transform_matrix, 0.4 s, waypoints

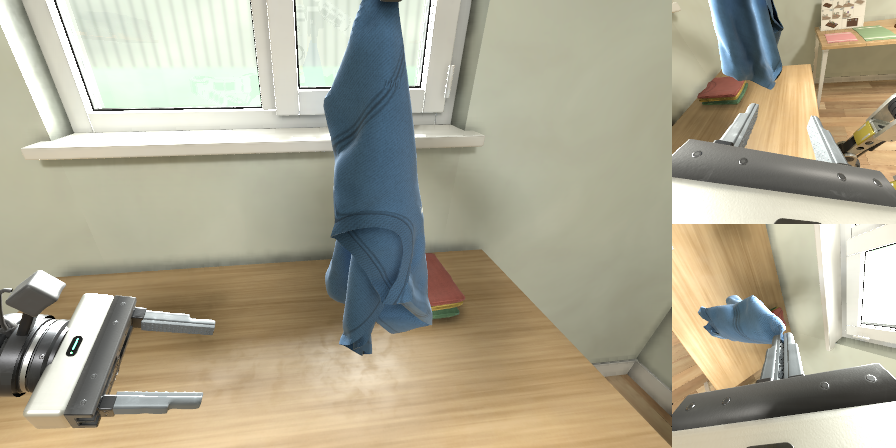R 442 -86 1416, 64 1 -77, 77 0 64, 3. L 369 120 1069, 12 -93 -34, -95 -1 -32, 66. Base. Head -6 29. Camera 130 -9 1360, 87 -9 -48, -10 -100 0
right matrix: -0.004 0.766 0.643 0.442 1.000 0.001 0.005 -0.086 0.003 0.643 -0.766 1.416; gripper: 0.003
left matrix: -0.293 -0.948 0.121 0.369 -0.365 -0.007 -0.931 0.120 0.884 -0.317 -0.344 1.069; gripper: 0.066
base: 0.000 0.000 0.000
head: -0.098 0.498

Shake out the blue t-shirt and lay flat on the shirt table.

right gripper: 0.005
left matrix: -0.126 -0.952 0.277 0.370 -0.225 -0.245 -0.943 0.108 0.966 -0.181 -0.183 1.075; gripper: 0.060
